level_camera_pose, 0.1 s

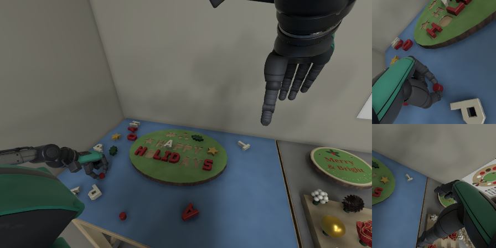R 157 140 271, 0 100 0, 55 0 84, 96, tips 15 -12 123, 21 106 124, 4 106 125, -13 107 122, -28 104 102. L -363 499 423, 0 100 0, -46 0 -89, 6, tips 15 -32 124, 16 -62 125, 6 -43 71, -10 -40 63, -21 -39 57. Base. Head 33 29. Camera 521, -2 55 84, 100 4 0
R539535318500600500555500584096t500500500i500500500m500500500r500500500l500500500 L409625356500600500454500411006t500500500i500500500m500500500r500500500l500500500 B500500500 E500500

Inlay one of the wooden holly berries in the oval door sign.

L410620356500600500454500411000t500493498i501508498m500500497r500500498l501500497
